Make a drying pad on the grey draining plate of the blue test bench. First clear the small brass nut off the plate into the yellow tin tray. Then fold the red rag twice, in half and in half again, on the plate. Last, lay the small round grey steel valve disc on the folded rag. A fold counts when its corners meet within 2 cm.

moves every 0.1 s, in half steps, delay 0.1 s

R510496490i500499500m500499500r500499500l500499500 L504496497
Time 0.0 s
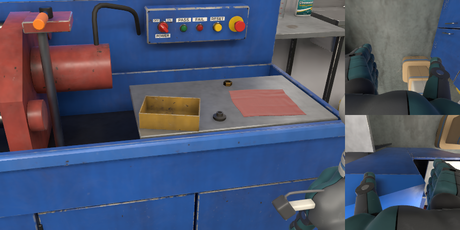C528 R613539632500600500519500402156t500404681i543593683m514593683r486593683l457593683e671481572 L562611337500600500480500598156t500597680i543407683m514407683r486407683l457407683e644546347

R509498482501506496500t500506500i500494500m500494500r500494500l500494500
R508502466504518489500t500511500i500488500m500488500r500488500l500488500
R508504446508530480500t500511500i500488500m500488500r500488500l500488500 L504498499
R511504431513538473500t500510499i500489500m500489500r500489500l500489500
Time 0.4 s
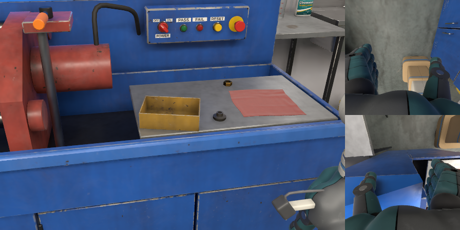C528 R613540629506600502509502400148t500411682i543585684m514585684r486585684l457585684e671480571 L561611337500600500480500598156t500597680i543407683m514407683r486407683l457407683e644546347

R512506424517540472500t500509499i500489500m500489500r500489500l500489500
R516508424522540475500t500510499i500489500m500489500r500489500l500489500
R517512421526540479500t500510500i500489500m500489500r500489500l500489500
R519514419531538482500t500510500i500489500m500489500r500489500l500489500
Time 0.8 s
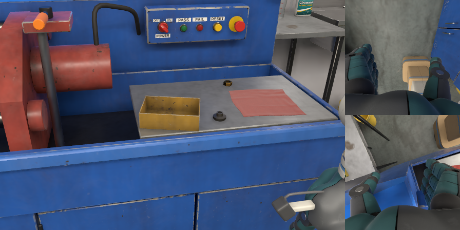C528 R613543614528595513481518404124t500422681i543572684m514572684r486572684l457572684e672477571 L561612337500600500481500598156t500597680i543407683m514407683r486407683l457407683e644546347

R517524409533534490500t500511500i500489500m500489500r500489500l500489500
R515534399534532497500t500511500i500489500m500489500r500489500l500489500
R510542394527524503500t500511500i500489500m500489500r500489500l500489500 L504496499
R502550394514516511500t500511500i500489500m500489500r500489500l500489500
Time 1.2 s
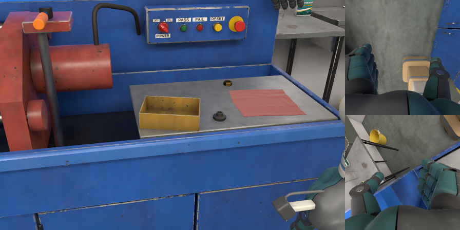C528 R614549597539588527462542418104t500431681i543561684m514561684r486561684l457561684e672478571 L562612337500600500480500598156t500597680i543407683m514407683r486407683l457407683e644546347

R490556398501510516500t500511500i500489500m500489500r500489500l500489500
R479556402487504519500t500511500i500488500m500488500r500488500l500488500
R460554408476502521500t500511500i500488500m500488500r500488500l500488500
R443548415470502522500t500511500i500488500m500488500r500488500l500488500
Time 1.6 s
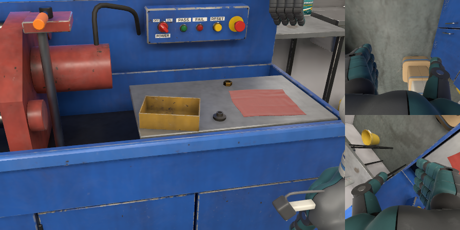C528 R610563572530592526450538422077t500443681i543546684m514546684r486546684l457546684e672492573 L562611337500600500480500598156t500597680i543407683m514407683r486407683l457407683e644547347

R427544427470504524500t500511500i500494500m500494500r500494500l500494500
R412542438472508524500t500512500i500494500m500494500r500494500l500494500
R406544447478516523500t500512500
R403546454484524522500t500502499i500497499m500497499r500497499l500497499
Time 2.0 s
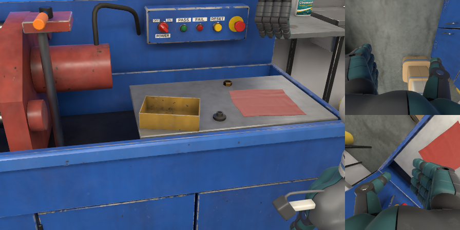C528 R592573556515599505442514420057t500454681i543537684m514537684r486537684l457537684e665513570 L562611337500600500480500598156t500597680i543407683m514407683r486407683l457407683e644547347

R404554458496534519500t500508498i500494499m500494499r500494499l500494499
R409562461505542517500t500505500i500499500m500499500r500499500l500499500
R413570462512544520500t500507499i500498500m500498500r500498500l500498500
R414574468515540524500t500513497i500496499m500496499r500496499l500496499
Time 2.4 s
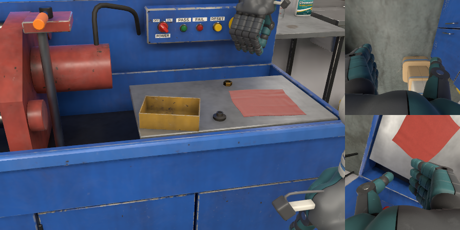C528 R574585548505600500424504435047t500460680i543533683m514533683r486533683l457533683e652533557 L562612337500600500480500598156t500597680i543407683m514407683r486407683l457407683e644547347

R419576479510530520500t500501500i500501500m500501500r500501500l500501500
R423574493503520514500
R442566503494512503500
R463552507489506494500
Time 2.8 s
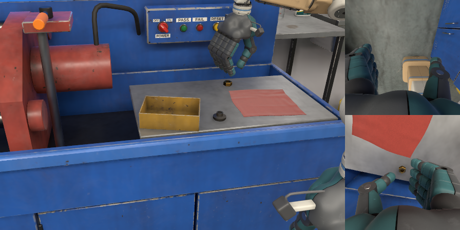C528 R554603544495600506410498456042t500465680i543533683m514533683r486533683l457533683e642545542 L562612337500600500480500598156t500597680i543407683m514407683r486407683l457407683e645547347

R485530505490502492500
hold
R506498501
hold
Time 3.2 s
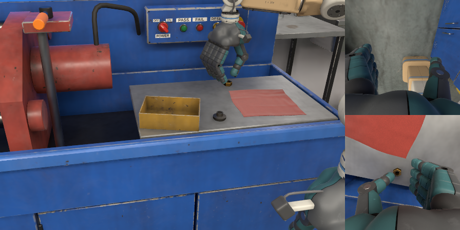C528 R550609544500600500409500458044t500463680i543534683m514534683r486534683l457534683e633543535 L561612337500600500480500598156t500597680i543407683m514407683r486407683l457407683e645547347

hold
R504498501
R507500503
R511500504500498502500
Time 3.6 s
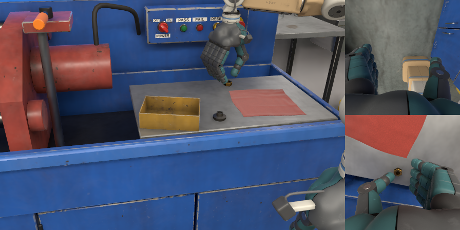C528 R550610545500600500409500458044t500463680i543534683m514534683r486534683l457534683e634544535 L562612337500600500480500598156t500597680i543407683m514407683r486407683l457407683e645547347

R513500504
R513502506498498500500
R511502504498498500500
R509502504
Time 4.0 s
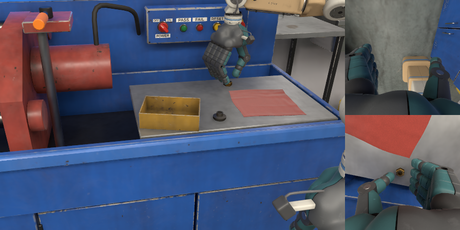C528 R552611546499600500410499457045t500463680i543534683m514534683r486534683l457534683e636544537 L562611337500600500480500598156t500597680i543407683m514407683r486407683l457407683e645547347

R509502502500498502500
R509504504
R509506502
R506506501
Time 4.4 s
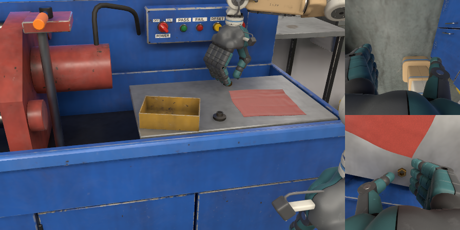C528 R553613548498600500410498456045t500463680i543534683m514534683r486534683l457534683e638545538 L562612337500600500480500598156t500597680i543407683m514407683r486407683l457407683e644547347

R504506499
R504506499
R502506500
R502506500
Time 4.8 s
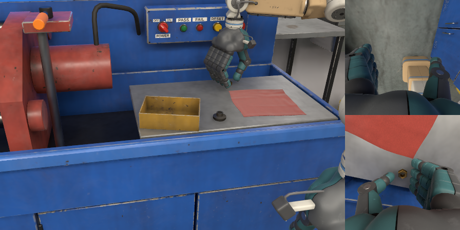C528 R554615548499600500410499456045t500463680i543534683m514534683r486534683l457534683e638546537 L562612337500600500480500598156t500597680i543407683m514407683r486407683l457407683e644547347

R504506499
R504506499
R504506499
R504496497
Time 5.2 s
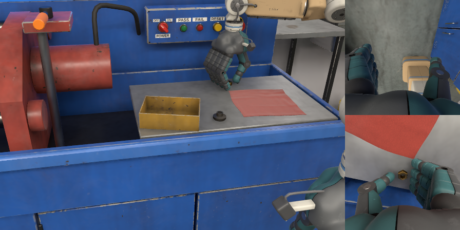C528 R553617548499600500410499456045t500463680i543534683m514534683r486534683l457534683e637546537 L562611337500600500480500598156t500597680i543407683m514407683r486407683l457407683e644547347

hold
hold
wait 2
Rt500499501
Rt500502500i500497500m500497500r500497500l500497500
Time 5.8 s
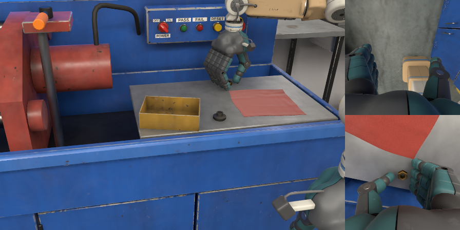C528 R553617548499600500410499456045t500463680i543534683m514534683r486534683l457534683e637546537 L562612337500600500480500598156t500597680i543407683m514407683r486407683l457407683e644547347

R502496502t500504500i500495500m500495500r500495500l500495500
R500498502t500505500
Ri500495500m500495500r500495500l500495500
Rt500505500i500495500m500495500r500495500l500495500
R502498498i500495500m500495500r500495500l500495500
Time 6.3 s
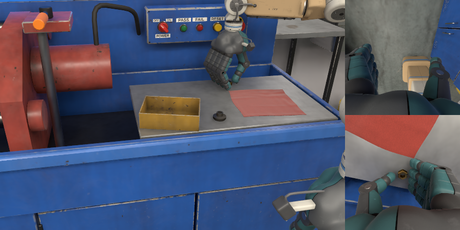C528 R553617549499600500410499456037t500466680i543529683m514529683r486529683l457529683e637546536 L562612337500600500480500598156t500597680i543407683m514407683r486407683l457407683e644547347

Rt500504500i500495500m500495500r500495500l500495500
Rt500504500i500495500m500495500r500495500l500495500
Rt500504500i500495500m500495500r500495500l500495500
Rt500504500i500495500m500495500r500495500l500495500
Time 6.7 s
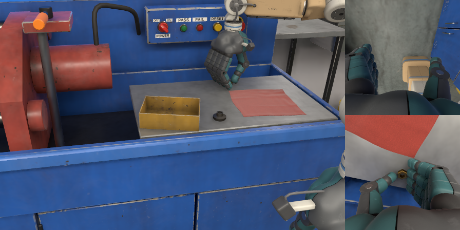C528 R553617549499600500410499456028t500469680i543523683m514523683r486523683l457523683e637546536 L562612337500600500480500598156t500597680i543407683m514407683r486407683l457407683e644547347

R501500496t500504500i500495500m500495500r500495500l500495500
Rt500499500i500495500m500501500r500495500l500495500
Ri500495500r500495500l500495500
Ri500495500r500495500l500495500
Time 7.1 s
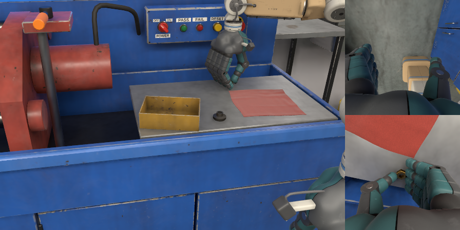C528 R553617549499600500410499456023t500470680i543519684m514519684r486519684l457519684e636546536 L562611337500600500480500598156t500597680i543407683m514407683r486407683l457407683e644547347

R504500497i500495500r500495500l500495500
Ri500494500r500494500l500494500
hold
Rt500500501i500494499r500494499l500494499
Ri500493499r500493499l500493499
hold
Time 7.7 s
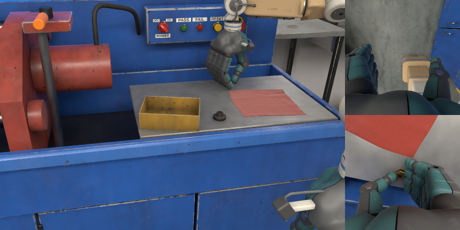C528 R553617548499600500410499456022t500468680i543516684m514516684r486516684l457516684e636546536 L562612337500600500480500598156t500597680i543407683m514407683r486407683l457407683e644547347

hold
hold
Rt500501499
hold
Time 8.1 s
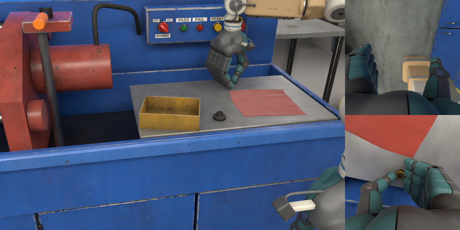C528 R553617548499600500410499456022t500467681i543515684m514515684r486515684l457515684e636545536 L562612337500600500480500598156t500597680i543407683m514407683r486407683l457407683e644547347

Rt500503499i500498499m500498499r500498499l500498499
Rt500506499i500497499m500497499r500497499l500497499
Rt500510498i500495498m500495498r500495498l500495498
hold
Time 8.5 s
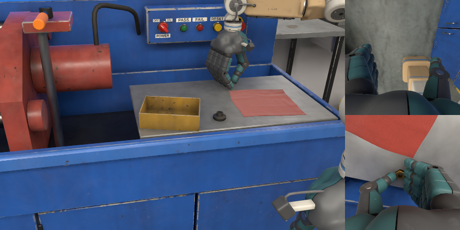C528 R553617548499600500410499456021t500468680i543515684m514515684r486515684l457515684e636546536 L562612337500600500480500598156t500597680i543407683m514407683r486407683l457407683e644547347

hold
R504496497500500500500
hold
hold
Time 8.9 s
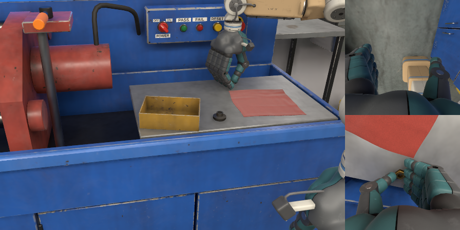C528 R553617548499600500410499456020t500468680i543515684m514515684r486515684l457515684e636545536 L562612337500600500480500598156t500597680i543407683m514407683r486407683l457407683e644547347

hold
R504494497500500500500
hold
hold
hold
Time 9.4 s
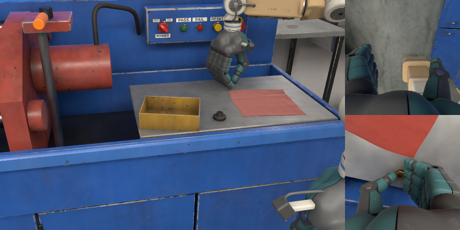C528 R553617548500600500410500455020t500468680i543514684m514515684r486514684l457514684e636545536 L561612337500600500480500598156t500597680i543407683m514407683r486407683l457407683e644547347

hold
Rt500504499i500498499m500498499r500498499l500498499
Rt500499500i500501500m500501500r500501500l500501500
hold
Rt500498500i500502500m500502500r500502500l500502500
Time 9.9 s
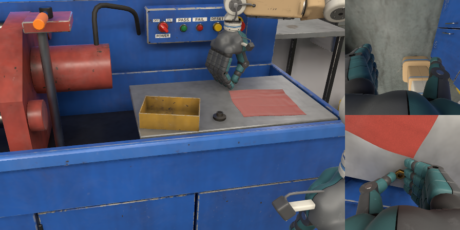C528 R553617548500600500410500455022t500467680i543515684m514515684r486515684l457515684e636545536 L562612337500600500480500598156t500597680i543407683m514407683r486407683l457407683e645547347

Rt500498500i500502500m500502500r500502500l500502500
Rt500497500i500503500m500503500r500503500l500503500
Rt500497500m500503500
Rt500498500i500503500m500503500r500503500l500503500
Rt500501500i500507500m500507500r500507500l500507500
Rt500502500i500507500m500507500r500507500l500507500
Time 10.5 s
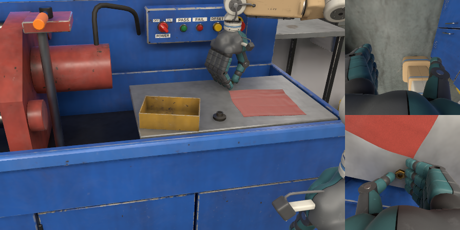C528 R553617548500600500410500455029t500464680i543519684m514519684r486519684l457519684e636545536 L562612337500600500480500598156t500597680i543407683m514407683r486407683l457407683e644547347

Rt500504500
Rt500504500
Rt500505500
hold
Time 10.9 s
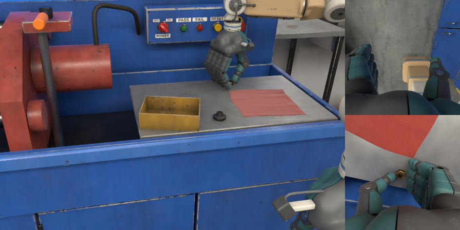C528 R553617548500600500410500455033t500466680i543526684m514526684r486526684l457526684e636545536 L562612337500600500480500598156t500597680i543407683m514407683r486407683l457407683e644547347

hold
hold
hold
R507492497500500502500
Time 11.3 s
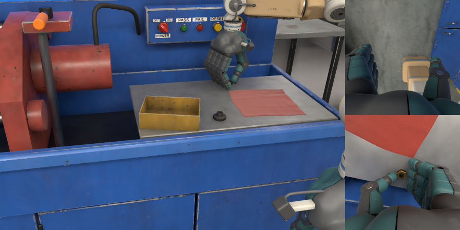C528 R553617548500600500410500455030t500470680i543526684m514526684r486526684l457526684e636545536 L562612337500600500480500598156t500597680i543407683m514407683r486407683l457407683e644547347

R509490496498500502500
hold
hold
hold
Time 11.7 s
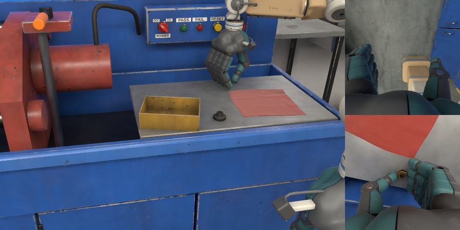C528 R554616548499600499410498455030t500470680i543526684m514526684r486526684l457526684e638546537 L562611337500600500480500598156t500597680i543407683m514407683r486407683l457407683e644547347

hold
R505498495
R507500493t500503500i500496499m500496499r500496499l500496499
R507500493t500505500i500494499m500494499r500494499l500494499
